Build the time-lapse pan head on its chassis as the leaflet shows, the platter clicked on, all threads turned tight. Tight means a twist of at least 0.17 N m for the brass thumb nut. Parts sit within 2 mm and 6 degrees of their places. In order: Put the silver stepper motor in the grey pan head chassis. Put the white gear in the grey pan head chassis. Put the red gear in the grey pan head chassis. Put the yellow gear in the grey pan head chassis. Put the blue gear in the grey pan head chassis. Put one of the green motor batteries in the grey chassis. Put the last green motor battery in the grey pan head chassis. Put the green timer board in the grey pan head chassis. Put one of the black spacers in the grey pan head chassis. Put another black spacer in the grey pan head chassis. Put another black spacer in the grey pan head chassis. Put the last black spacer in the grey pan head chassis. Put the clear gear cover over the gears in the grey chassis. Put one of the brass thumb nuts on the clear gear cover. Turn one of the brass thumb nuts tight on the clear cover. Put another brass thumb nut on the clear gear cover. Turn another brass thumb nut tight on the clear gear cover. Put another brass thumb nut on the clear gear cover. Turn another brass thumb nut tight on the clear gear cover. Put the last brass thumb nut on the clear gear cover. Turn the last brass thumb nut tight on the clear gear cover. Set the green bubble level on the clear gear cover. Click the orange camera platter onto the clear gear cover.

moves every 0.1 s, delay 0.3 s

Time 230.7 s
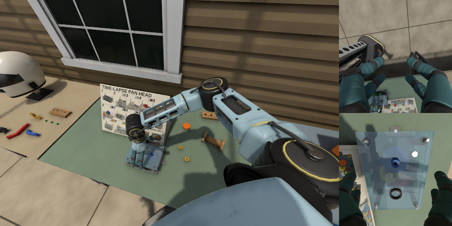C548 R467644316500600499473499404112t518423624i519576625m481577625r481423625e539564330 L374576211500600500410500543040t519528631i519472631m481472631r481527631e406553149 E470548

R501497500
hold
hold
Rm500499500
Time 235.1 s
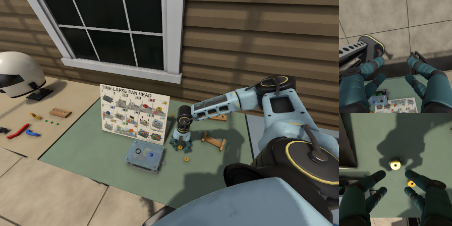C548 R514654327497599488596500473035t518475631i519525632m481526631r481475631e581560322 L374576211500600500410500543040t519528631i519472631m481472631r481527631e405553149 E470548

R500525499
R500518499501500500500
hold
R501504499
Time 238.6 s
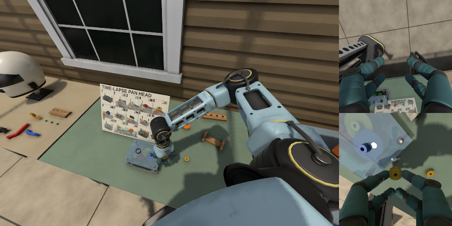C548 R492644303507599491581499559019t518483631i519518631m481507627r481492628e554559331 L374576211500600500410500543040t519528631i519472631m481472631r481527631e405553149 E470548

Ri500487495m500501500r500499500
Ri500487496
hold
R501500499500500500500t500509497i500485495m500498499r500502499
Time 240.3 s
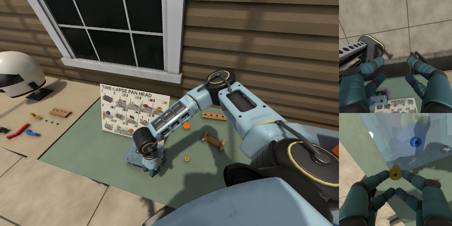C548 R485645296510599493562499578018t518483631i519517632m481507627r481492628e542560331 L374576211500600500410500543040t519528631i519472631m481472631r481527631e405553149 E470548

Rt500505498m500502500r500498501
Ri500490497m500503501r500497501
Rm500502501r500498501
Rt500507498i500485495m500497499r500503499
R500500499500506500500t500511496i500479492m500491496r500509496
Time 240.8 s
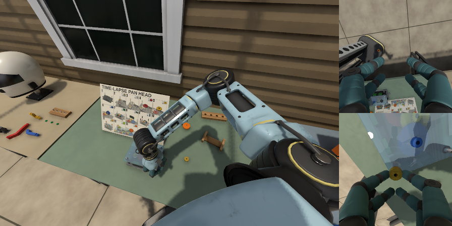C548 R485646296510599493562499578019t518483631i519518632m481509628r481490629e542560331 L374576211500600500410500543040t519528631i519472631m481472631r481527631e405553149 E470548

R499500498500518500500i500479491m500491496
R497500496500535500500i500481492m500494497r500506497
R494500495500551500500t501509497i500482493m500497499r500503499
R492500496500561500500i500483493m500498499r500502499
R491500497500567500500i500484494
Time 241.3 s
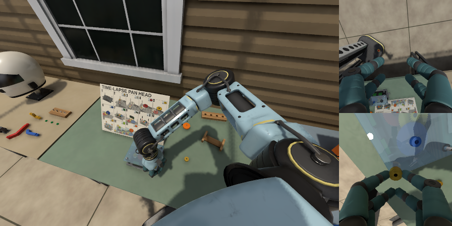C548 R484646296509599492571499571018t518483631i519518632m481506627r481493627e542561331 L374576211500600500410500543040t519528631i519472631m481472631r481527631e405553149 E470548

R490500499500569501500t500508497m500499499r500501499
R490501501501569501500t500508498m500499500e510508499
R491500503501569501500i500484494
R492500504500569500500t500508497i500482493m500497499r500503499
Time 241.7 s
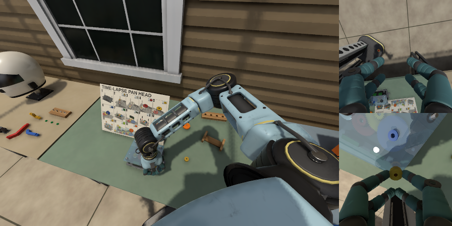C548 R481646294501599488600499498018t519484631i519518632m481506627r481492627e546565330 L374576211500600500410500543040t519528631i519472631m481472631r481527631e405553149 E470548

R493500506500569500500t500508497
R494501507500570500500t500507498i500484495m500499500r500501500
R496500509500570501500t500506498i500485495m500501500e507511497
R498500509501570501500r500500501
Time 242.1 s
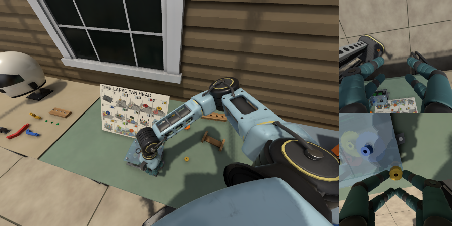C548 R478646296492599492568499427018t519484631i519518632m481506627r481492627e549568330 L374576211500600500410500543040t519528631i519472631m481472631r481527631e405553149 E470548

R500500510501569501500i500487495r500499500
R502501509501569500500
R503501508500564500500
R504500507500555500500t500508497i500486494m500498499r500502499e501511496
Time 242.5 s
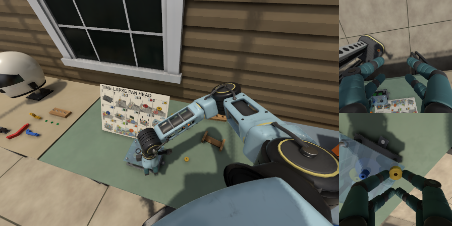C548 R476646299488599499504500400019t519483631i519518632m481507628r481492628e551572329 L374576211500600500410500543040t519528631i519472631m481472631r481527631e405553149 E470548

R504500505501539501500t500512496i501482493m500495498r500506498e500505498
R503500502501522501500t500514495i501480492m500492497r500508497e499502499
Ri501479491m500492496r500508496
R501500500500503500500r500507497
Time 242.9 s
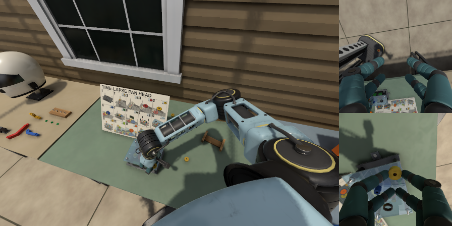C548 R477646302491599507434499425018t519482631i519517631m481506627r481492627e552577327 L374576211500600500410500543040t519528631i519472631m481472631r481527631e405553149 E470548

Rt499513495i501481492m500494497r500506497
Rt499512496i501482493m500495498r500505498
R500500499500498500500t500509497i501486495m500497498r500504498
R499500498500486500500t500503499i500495498m500499499r500501499
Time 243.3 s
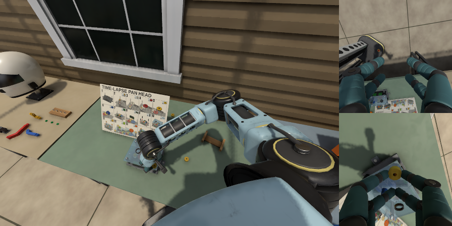C548 R478646302491599508428499431018t519482631i519516631m481505627r481493627e552577327 L374576211500600500410500543040t519528631i519472631m481472631r481527631e405553149 E470548

R498500496500472499500t501499500i500501500m500501500r500499500
R498500494501453499500t500497500i500503500m500503500r500497500
R498500491500439500500t500495500i500505500m500505500r500495500
R499500489500430500500t500495500i500505500m500511502r500490502e497485505
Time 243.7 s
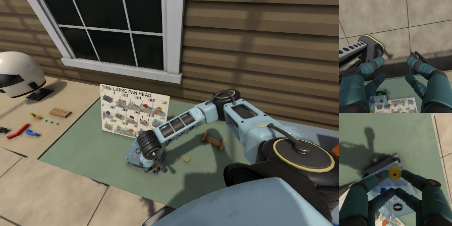C548 R477646302490599507437500422020t519481631i519517631m481506627r481492627e551576327 L374576211500600500410500543040t519528631i519472631m481472631r481527631e405553149 E470548

R501500489499427500500t500498500m500512503r500489503e496482506
R504500490499426500500m500510503r500491503
R505499491499426500500m500507502r500494502
R507499492499426501500r500496501
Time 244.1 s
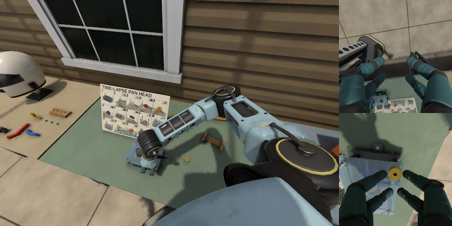C548 R477647298489599498518500402030t519476631i519523631m481517629r481483629e550572329 L374576211500600500410500543040t519528631i519472631m481472631r481527631e405553149 E470548

R509499492499426500500e492487503
R510499494500426500500e490486503
R511500496500425500500e487487502
R511500499499425500500e489488502
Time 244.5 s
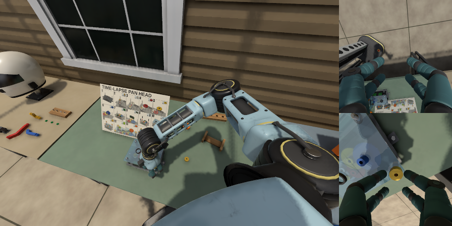C548 R478646295493599490580500440030t519477631i519523631m481521631r481478631e549567330 L374576211500600500410500543040t519528631i519472631m481472631r481527631e405553149 E470548

R512499502499426500500e488488501
R511499504499426500500
R510499505499426500500
R509500507499425500500
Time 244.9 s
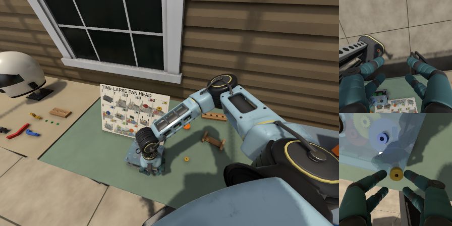C548 R482647295503599489597500523030t519477631i519523631m481522631r481478631e545563331 L374576211500600500410500543040t519528631i519472631m481472631r481527631e406553149 E470548

R507500508500425500500
R505500510500426500500e489488500
R503499510500426500500e489485500
R501499510499426500500e488484499
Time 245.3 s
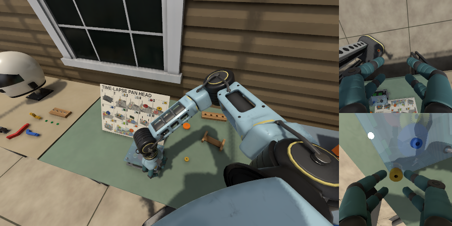C548 R485647297511599495546500589030t519477631i519523631m481522631r481478631e541560331 L374576211500600500410500543040t519528631i519472631m481472631r481527631e406553149 E470548

R499499509500426500500e490486499
R496499509500426500500e490487499
R495500508500427500500t500505500i500495500m500496500r500504500
R494500506500436499500
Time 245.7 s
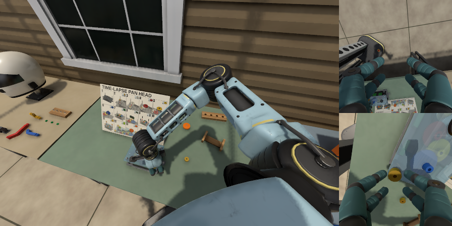C548 R485646301510599506453500588030t519477631i519523631m481522631r481478631e538555331 L374576211500600500410500543040t519528631i519472631m481472631r481527631e406553149 E470548

R495499504500451500500t500505500i500495500r500504500
R499499501500481500500t500501500i500499500m500500501r500501500
R502499499500512500500t499504499i500495498m500496499r500505499
R506500497500541500500t499509496i500488495m500489496r500511496
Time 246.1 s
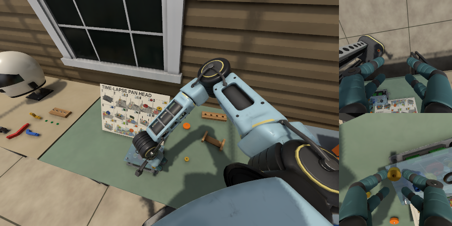C548 R483646303505599511407500538022t519480632i519518631m481518631r481481631e535551330 L374576211500600500410500543040t519528631i519472631m481472631r481527631e405553149 E470548

R507500495500559500500t500514494i500481492m500482492r500518492
R508500492501569500500t500513495i500484494r500514494
R506499490501573500500t500514495i500483493m500490496r500510496e506510501
R504499489501574500500r500506498
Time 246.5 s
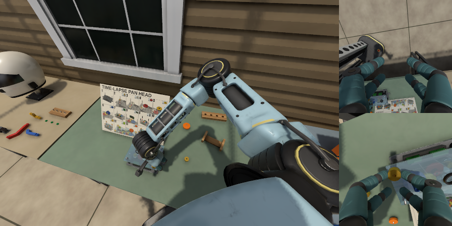C548 R484646302509599508433500574018t518482630i519516630m481507627r481493626e536553330 L374576211500600500410500543040t519528631i519472631m481472631r481527631e405553149 E470548

R502499489500574500500
R499499489500575501500t501513496
R497499489500575501500
R495499490500575500500
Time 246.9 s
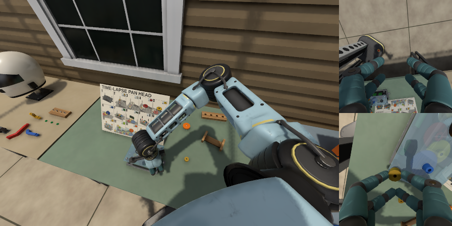C548 R485646298512599499512500599018t518482630i519516630m481506627r481494627e539557331 L374576211500600500410500543040t519528631i519472631m481472631r481527631e405553149 E470548

R493500492500574500500
R491500494501574500500e511509500
R490499496501574500500t500510496m500495498r500505498e509509499
R490499498501574501500e511509499
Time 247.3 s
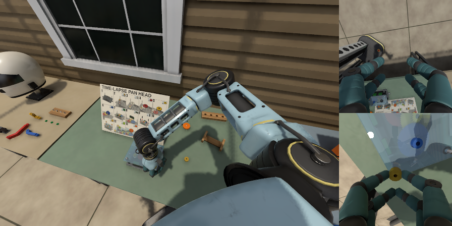C548 R484646295508599491577500563018t519483631i519517630m481506627r481494627e543562331 L374576211500600500410500543040t519528631i519472631m481472631r481527631e405553149 E470548

R490500500501574501500i499482493m500496498r500504498e512510499
R490500502501574501500i499483493e511512498
R491499504500574501500t500509497e510511498
R492499506500574501500i499483493
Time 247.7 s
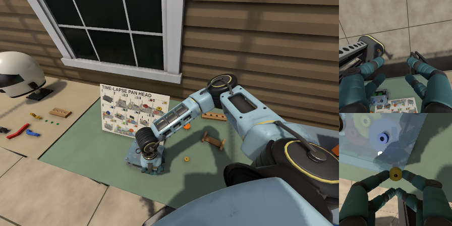C548 R480647295497599489596500472018t519484630i519517631m481506627r481494627e546565330 L374576211500600500410500543040t519528631i519472631m481472631r481527631e405553149 E470548

R494499508500575501500i499481493m500495498r500505498
R496500509501575500500
R498499510501575500500
R500499510501574500500i499483493m500496498r500504498e503513496
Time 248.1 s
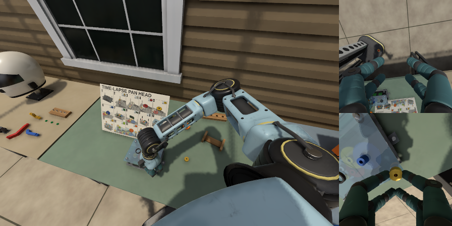C548 R477646297490599494551500414018t519483631i519517631m481506627r481494627e549569329 L374576211500600500410500543040t519528631i519472631m481472631r481527631e405553149 E470548

R502499510501572501500t500509497i499484494m500497499r500503499e503512496
R503500508501563501500t500508497i499485494m500498499r500502499
R503499506501551500500i499486495r500501499
R503499504501533500500t500507497i499487495m500499499
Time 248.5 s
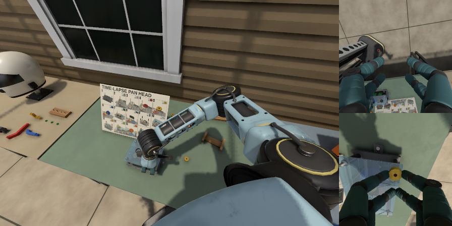C548 R477646301489599505459500409018t519483631i519517631m481506627r481494627e551574328 L374576211500600500410500543040t519528631i519472631m481472631r481527631e405553149 E470548

Rt500508497i499486495
Rt500510496i499484494m500496498r500504498
Rt500512495i499482492m500494497r500506497
Ri499482492m500493497r500507497
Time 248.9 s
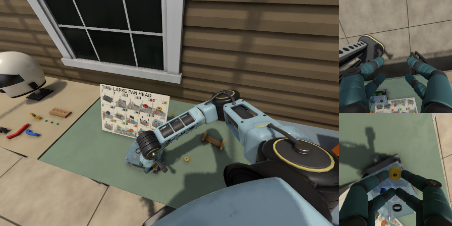C548 R478646302492599509429500430018t519482631i519517630m481507627r481493627e551577327 L374576211500600500410500543040t519528631i519472631m481472631r481527631e405553149 E470548

Ri499481492
R499499499500492500500t500506498i499490497m500497499r500503499
R498499498500480500500t500500501i500500501m500501500r500499500
R497499495500463500500t500498500i500502500m500502500r500497500
R497499493500445500500t500496500i500504500m500504500r500496500e498486505
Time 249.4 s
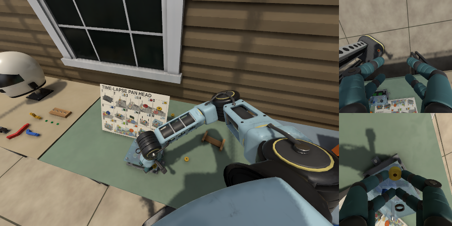C548 R478647302492599509429500429018t519482630i519516630m481506627r481494627e551577327 L374576211500600500410500543040t519528631i519472631m481472631r481527631e405553149 E470548

R498500491499433500500m500504500r500496500e497482506
R500500489499428500500
R503500489499427500500t500500499
R505499489499426500500t500501500i500501500m500506502r500495502
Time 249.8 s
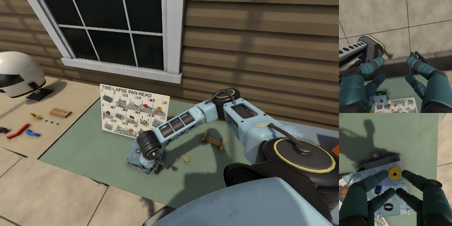C548 R477646300489599505466501406025t519479631i519520631m481509627r481491627e551574328 L374576211500600500410500543040t519528631i519472631m481472631r481527631e405553149 E470548

R507499491499426500500t499500500m500508503r500492503e493485504
R508499492499425500500t500500501i500501500m500508503r500492503e491484504
R509500494500425501500t500499500i500501500m500507502r500493502
R510499496499426501500i500501500
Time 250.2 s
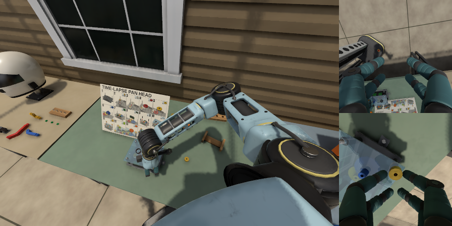C548 R477647297490599494548500412026t519478631i519521631m481513628r481487628e549569330 L374576211500600500410500543040t519528631i519472631m481472631r481527631e405553149 E470548

R512499498499426500500m500503501r500497501
R512499500500426500500
R512500502500425500500e487488501
R510500504500425500500m500501500e486487501
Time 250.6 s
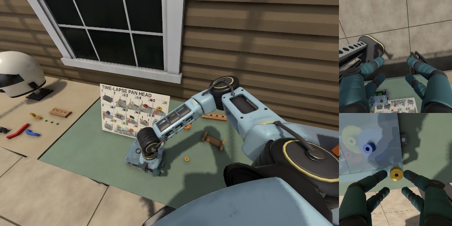C548 R480646295497599488598500480028t519477631i519522631m481521630r481480630e547564330 L374576211500600500410500543040t519528631i519472631m481472631r481527631e405553149 E470548

R509499506499426500500r500499500e486488500
R508499508499426500500e488488500
R506499509500426500500
R504500510500426500500
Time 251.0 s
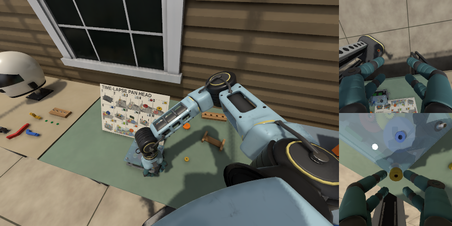C548 R484646296507599491579500561029t519477631i519522631m481522631r481478631e542561331 L374576211500600500410500543040t519528631i519472631m481472631r481527631e405553149 E470548

R502499510500425500500
R500500510500425499500
R497499509500426500500
R495500508500426499500e490485499
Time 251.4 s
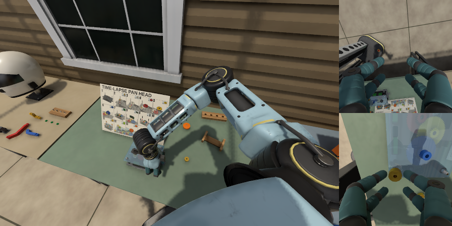C548 R485646299512599500505500600029t519477631i519522631m481522631r481478631e539557331 L374576211500600500410500543040t519528631i519472631m481472631r481527631e405553149 E470548

R494499507500432500500t500504500i500496500m500496500r500504500e491486498
R495500505500442500500e492487498
Rt500504500i500496500m500496500r500504500e496491499
R501499500500496500500t500499500i500496500m500496500r500504500
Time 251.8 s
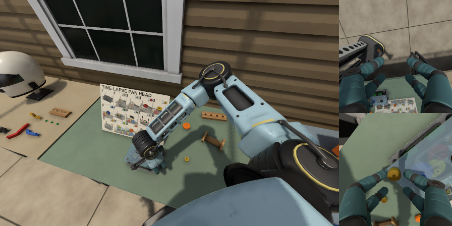C548 R484647302508599509427500569029t519477631i519522631m481522631r481478631e536552330 L374576211500600500410500543040t519528631i519472631m481472631r481527631e406553149 E470548

R504499498500527500500t500503499i500496499m500496499r500504499
R507500496500551500500t500508497i500489496m500490496r500510496
R508500493500565500500t500514495i500483493m500484493r500516493
R508500491500572500500i500484493
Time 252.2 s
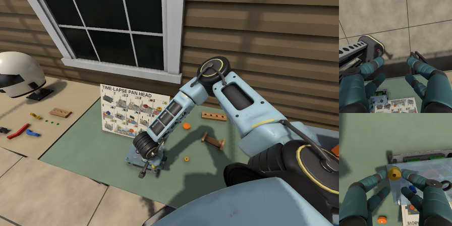C548 R483647303506599511411500546023t519479631i519518631m481517631r481483631e535551330 L374577211500600500410500543040t519528631i519472631m481472631r481527631e406553149 E470548

R505499490501574500500t500513496i500483493m500490496r500510496
R503499489501574500500
R501499489501574500500
R498500489500574500500e511511501
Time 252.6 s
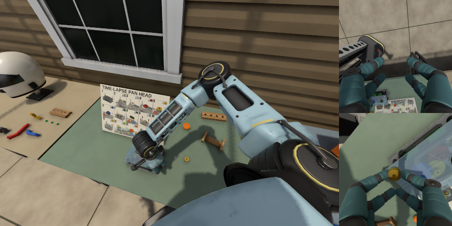C548 R485647300512599504470500595018t519482630i519516630m481506626r481494626e538556330 L374577211500600500410500543040t519528631i519472631m481472631r481527631e406553148 E470548

R496500490500574501500e510510500
R494500491500574501500
R492499492501574500500
R491500494500574500500
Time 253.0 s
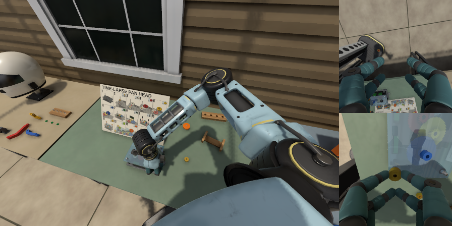C548 R485647297511599495543500590018t519483630i519516630m481506626r481494626e541560331 L374576211500600500410500543040t519528631i519472631m481472631r481527631e405553149 E470548

R490500497500575500500
R490500499500575501500
R490499501501574501500t500509497e510508499
R490500503501574501500
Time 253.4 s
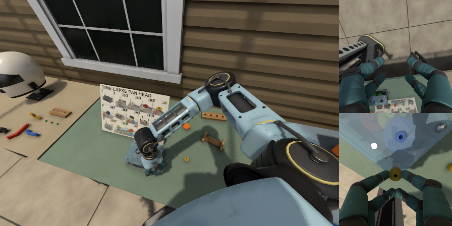C548 R482647295504599489597499526018t519484630i519517631m481506626r481494626e545564330 L374576211500600500410500543040t519528631i519472631m481472631r481527631e405553149 E470548

R491500505501574501500i500480492
R492500507501574501500
R494499509500574501500
R496499510500574501500e505513496
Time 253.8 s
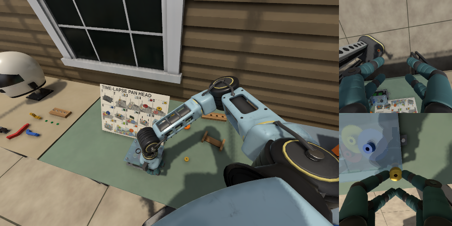C548 R479647295493599490582500443018t519483630i519517631m481506626r481494626e548567330 L374576211500600500410500543040t519528631i519472631m481472631r481527631e405553149 E470548

R498500510501574500500i500479491e503514496
R501500510501574500500e501515495
R502499509501569500500e501515495
R503499508501559501500e501512496
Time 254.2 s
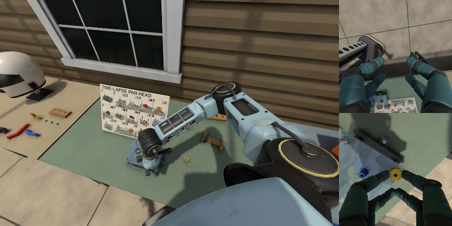C548 R477647299488599500499500400018t519483630i519517631m481506626r481494626e550572329 L374576211500600500410500543040t519528631i519472631m481472631r481527631e405553149 E470548

R503499506501542501500
R502499503501524500500
R501499502501510500500
hold
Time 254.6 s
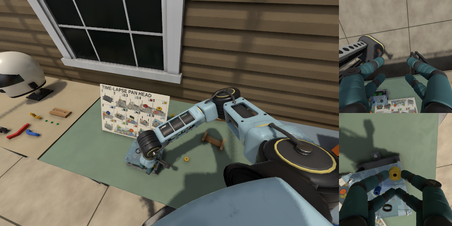C548 R477646302491599507439500421018t519482630i519516630m481506626r481494626e551576327 L374576211500600500410500543040t519528631i519472631m481472631r481527631e405553149 E470548

hold
Rt500511496i499481492
R500500501500497500500t500509497i500486494m500495498r500505498
R499500499500486500500t500503499i500495498m500498499r500502499
